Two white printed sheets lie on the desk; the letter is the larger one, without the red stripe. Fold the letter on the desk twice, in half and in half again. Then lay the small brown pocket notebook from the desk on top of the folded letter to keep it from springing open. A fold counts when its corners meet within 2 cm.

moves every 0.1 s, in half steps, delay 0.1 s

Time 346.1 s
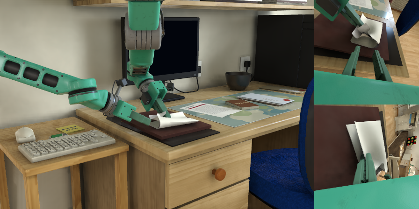C513 R510585539547564439535424446001e490506492 L493580521571550549557499418035e362507489

hold
hold
L504496497502498500495
L511494493502496498486
L521490491502496498500
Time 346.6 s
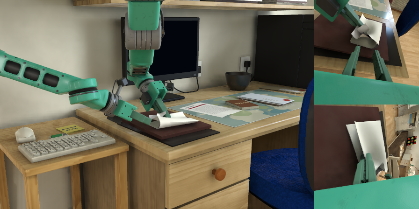C513 R510585539547564439535424446001e490506492 L494580521571550550558500419035e363507489

L525488491500494498477
L529488494503492496500
L533492496503492496488
L534494500
L538494505500498500494
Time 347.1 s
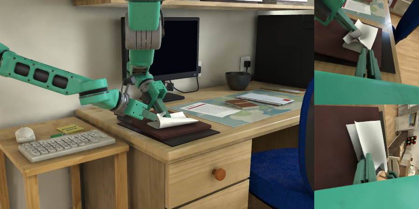C513 R510585539547564439535424446001e490506492 L502577520569547555563499422006e370508489

L537496511
L536498515
L531500522
L529502528
L525506527
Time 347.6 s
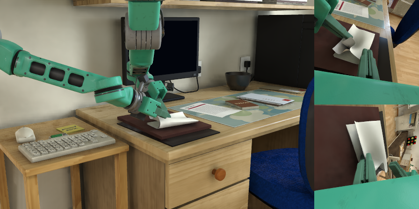C513 R510585539547564440535424446001e490506492 L511577524569547556563500422000e379509489

L519512521
R498504498 L513520510
L508528501
L504528497
L503522496
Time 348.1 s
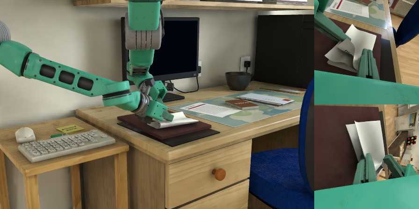C513 R510585539547564439535424446001e490506492 L515581527569547555563500422000e385509490

L500514498
L498510502
hold
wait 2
L496506501
L498510502
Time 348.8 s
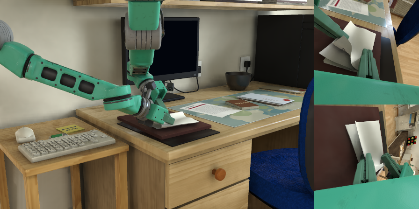C513 R510585539547564439535424446001e490506492 L516583526569547555563499422000e387509490

L498514500
L498516500
L498516498
L498518498
L498516498
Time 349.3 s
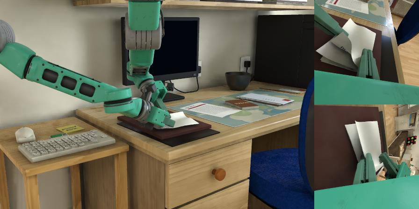C513 R510585539547564439535424446001e490506492 L516585526569547555563499422000e389510490

L498514498
hold
L496514497
hold
hold
R496496499500500502515
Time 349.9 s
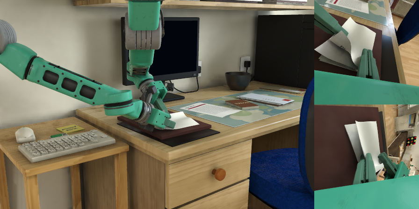C513 R510586539547564439535423446001e490506492 L517586526569546556563500423000e389510489

R496490499500500502510
R496490501
R496494501502502500500
hold
R500498500
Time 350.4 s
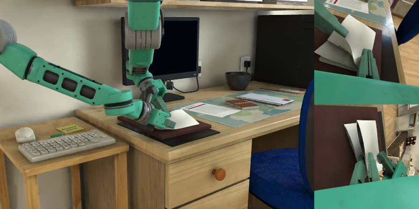C513 R510584539547564440536424446011e490505491 L517586526569546556563499422000e390510489

R497494508
R492490517
R489484523504500503500
R489482521505500505500
R493476519511502509500
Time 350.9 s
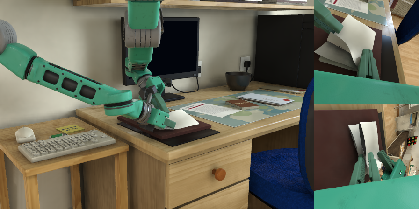C513 R508582542546566441536425445011e490504493 L517586526569546556563499422000e390510489

R495474520516502514500
R500472516518502516500
R500472512516502514500
R501476508513502512500
R501482504509500509500
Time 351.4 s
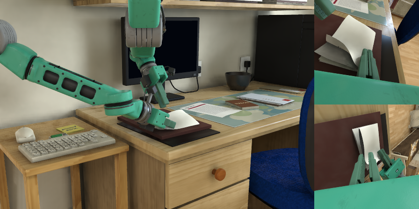C513 R507574547537579450544438435011e491504487 L517586526569546556563499422000e390510489

R502490502505500505500
hold
hold
hold
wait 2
R502500500
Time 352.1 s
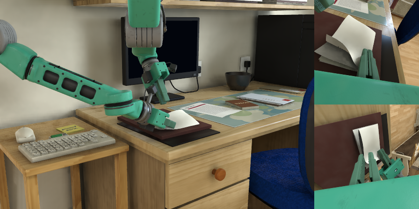C513 R508572547534581453545442433011e492504485 L517586526569546556563499422000e390510489

hold
hold
hold
R503500496502506500504
R505496495506514499500
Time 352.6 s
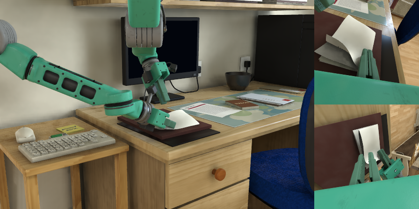C513 R508572548534581453545442432011e492504485 L517586526569546556563499422000e390510489

R509494493508522499500
R511494493510526497500
R511496491512530498500
R512496487515534496503
R512496487515534496500
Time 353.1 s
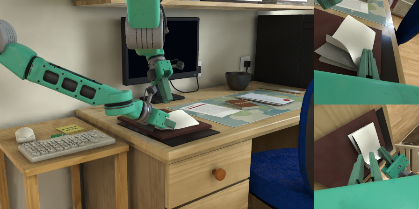C513 R510571546525585454528448419017e492505482 L517586526569546556563499422000e390510489

R512496487514534498500
R511498489514534498500
R512500487515534496504
R510500487515534496500
R510500487515536496500
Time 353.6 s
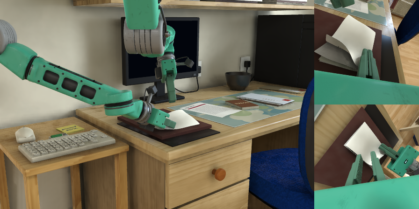C513 R514570544514590460500459409022e493507476 L517586526569546556563499422000e390510489

R512502487514536498500
R512502485514534498503
R510502485515534496500
R510502487515534496500
R510504485515534496500
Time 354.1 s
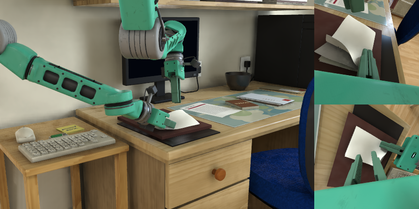C513 R517571541506595469469472409025e491510468 L517586526569546556563499422000e390510489

R510506483515534496503
R511510481514534498500
R512512483516534498500
R511516481517534496500
R509516481515534496500
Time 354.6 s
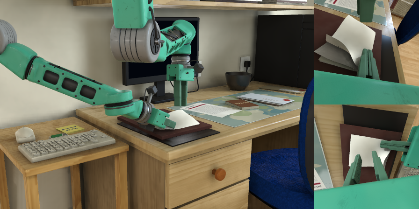C513 R520573537500598482442486420028e488511460 L517586526569546556563499422000e390510489

R509518479515534496500
R511518479515534496503
R509520479514532498500
R508518483512530498504
R508514485510524497500
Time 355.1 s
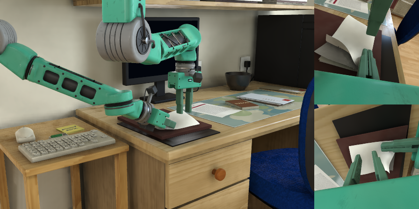C513 R523577532499600495421496439028e482509450 L517586526569546556563499422000e390510489

R506512489508516497500
R503524492504508499500
R501538496
R500540500
R500534500
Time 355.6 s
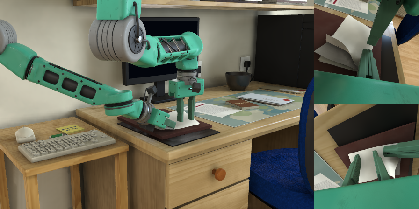C513 R524583530501600499415500448032e478509447 L517586526569546556563499422000e390510489

R500528500
R500524498
R499520496
R499516496
R499500496
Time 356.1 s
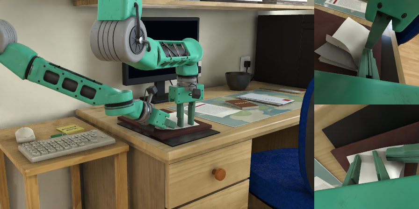C513 R524587531500600500415500447032e479509448 L517586526569546556563499422000e390510489

R503484496
R517484506
R534492519
R528506518
R511518506
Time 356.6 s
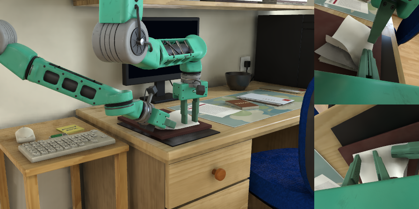C513 R528585533501600500415500447032e479510450 L517586526569546556563499422000e390510489

R498524498
R500524498
hold
R499518496
hold
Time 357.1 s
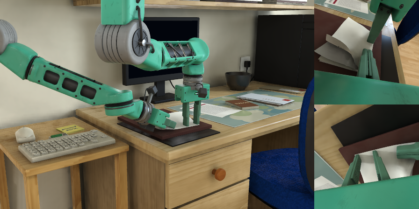C513 R529587534499600500415499447032e480511453 L517586526569546556563499422000e390510489

hold
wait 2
L492508499
L494500499499500504514
L496494499500500502509
L496490501498500502518
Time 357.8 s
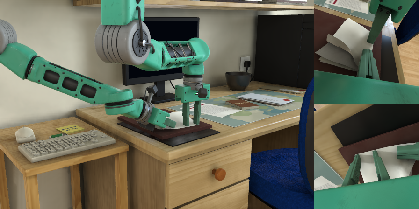C513 R529587534499600500415499447032e480511453 L517585526569547556563500422000e390510489

L497488504498502502500
L497492508498504502530
L493498509500504502500
L492496511500506502529
L493496509498506502500
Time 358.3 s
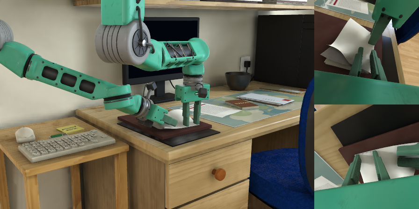C513 R529587534499600500415499447032e480511453 L516584527569548553561500421024e387509490

L491496511498506502523
L489496511498506502500
L486498512500504502516
L485498510
L483496506500500500508
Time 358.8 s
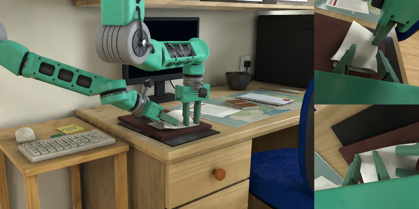C513 R529587534499600500415499447032e481511453 L513583530571550550557500418060e384509490

L481496504
L479500503
L482502500
L484500498
L484500496
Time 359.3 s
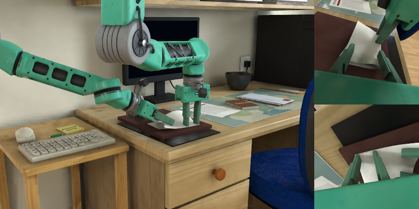C513 R529587534499600500415499447032e481511453 L509582531571550549557500418064e379508490

L483502494500500500505
L485500492
L485502492
L487502492
L491502493500500500504
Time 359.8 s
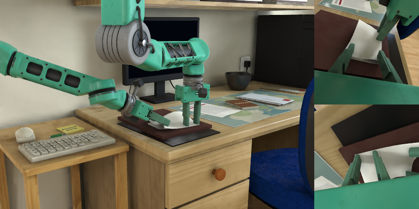C513 R529587534499600500415499447032e481511453 L506582529571550549557499418066e375508489

L493502495500500500497
hold
L496504499500500502496
hold
hold
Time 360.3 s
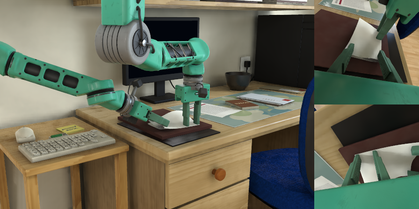C513 R529587534499600500415499447032e481511453 L505582528571550549557499418065e374508489

hold
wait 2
L498502500
L498504500
L498508500
L498512498
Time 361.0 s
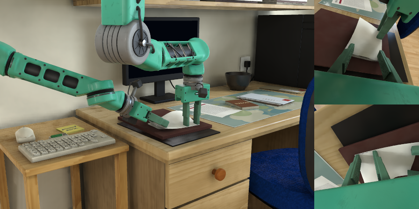C513 R529587534499600500415499447032e481511453 L505583528571550549557500418065e374508489

L498514498
L498514500
L498512500
L498514500
hold
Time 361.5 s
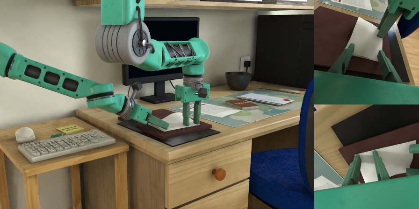C513 R529587534500600500415500447032e480511453 L505585528571550549557499418064e375509489

hold
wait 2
R499502494498502498505
R501486492498502498506
R505466493500504498500
R510446497500506498514
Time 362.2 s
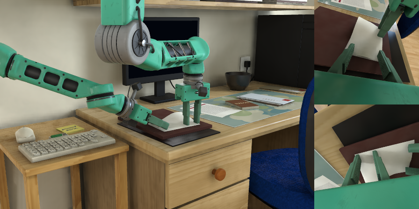C513 R529586534500600499415499448034e480511453 L505585528572549550557499418065e375509489

R529436508500510498500
R547434514500514500514
R562440518500518500500
R568450521498520500513
R570464521498518500500
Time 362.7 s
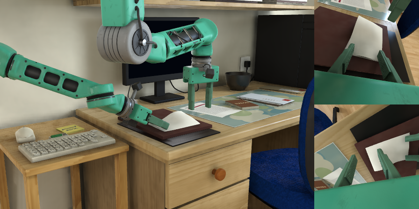C513 R538571536500600500410500457057e482511458 L505585528572549550557499418065e375509489

R570474519500516500511 L496514499
R568480517500516500500
R570482519500514500510
R572486519500514500500
R574488518498514498510
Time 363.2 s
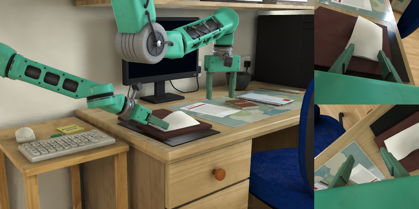C513 R556563541500600500404500471077e492512471 L505585528572549550557499418065e375509489

R576490518498516498500
R580490519500516500510
R582492519500514500500
R583492517500514498509
R579494516500514498500
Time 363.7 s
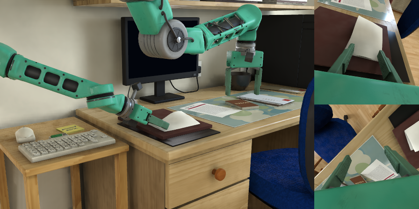C513 R576561546499600499401499484094e506510483 L505585528572549550557499418065e375509489

R575496514500514498505
R561498512500510500500
R545500510500506500500
R524500505
R508500501500502498500
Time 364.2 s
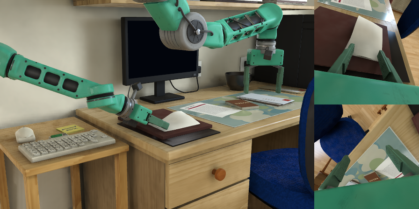C513 R594560550499600499400499494103e519506492 L505585528572549550557499418065e375509489

hold
hold
hold
L496514497 B500500501
L497514496500502502500 B500499503
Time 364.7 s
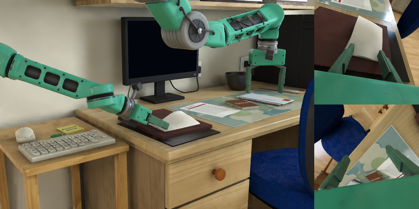C513 R595560550500600499400500495103e519505492 L505585528572549550557499418065e375509489

L495514491 B501498506
L496514487499504504500 B501498509
L498514486499506504500 B502498511
L496514481499506504500 B502497513
L497514479499506504500 B502496515
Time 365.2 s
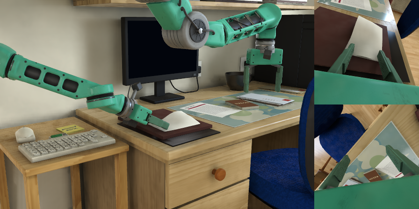C513 R594560555500600499400500492103e520505495 L505585528572549550557499418065e375509488

L497514477499508504500 B503495518
L495514473499508504500 B503495520
L495514473499510504500 B503495521
L496514471499510504500 B503495522
L496514471499510504500 B504494522
